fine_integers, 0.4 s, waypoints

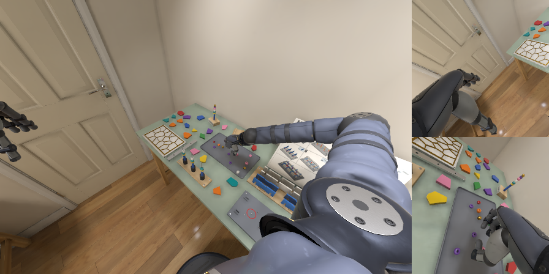R 492 -425 73, 0 0 -100, 100 -9 0, 15, tips 17 26 106, 17 68 107, 7 43 74, -10 40 66, -21 39 60. L 549 216 439, 0 0 -100, -100 0 0, 96, tips 15 12 123, 21 -106 124, 4 -106 125, -13 -107 122, -28 -104 102. Base. Head -31 44. Camera 121 -43 670, 62 -37 -69, -51 -86 0
49249,-42549,7316,23205,21170,-56,1462,1681,2599,10594,1745,6789,10734,662,4334,7398,-1015,4000,6592,-2124,3919,5965,54857,21629,43891,22215,-22196,-8,9600,1506,1198,12309,2111,-10566,12424,402,-10619,12530,-1255,-10691,12154,-2815,-10436,10223,0,0,0,-5377,7593

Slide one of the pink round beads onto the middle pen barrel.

48415,-48312,3454,23215,21138,-45,1476,1676,2608,10585,1743,6795,10730,663,4364,7340,-1021,3990,6592,-2089,3924,5966,54869,21646,43882,22217,-22197,-10,9600,1506,1198,12309,2111,-10566,12424,402,-10619,12530,-1255,-10691,12154,-2815,-10436,10223,0,-1,4,-5352,7604
